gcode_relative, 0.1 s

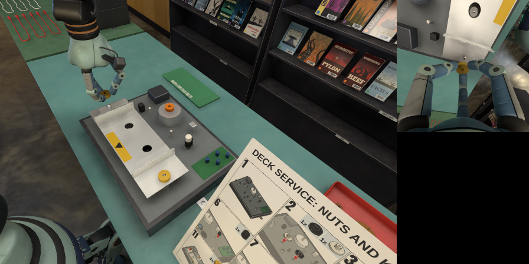R 280 185 941, 0 0 -100, -96 29 1, 21, tips 0 -19 145, 16 10 145, -15 9 146. Base. Camera 138 -286 1295, 49 45 -75, 72 -69 6

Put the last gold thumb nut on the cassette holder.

G91 G1 X-0.1 Y-2.5 Z-2.4 A0.0 B-0.1 C0.2 S6.4
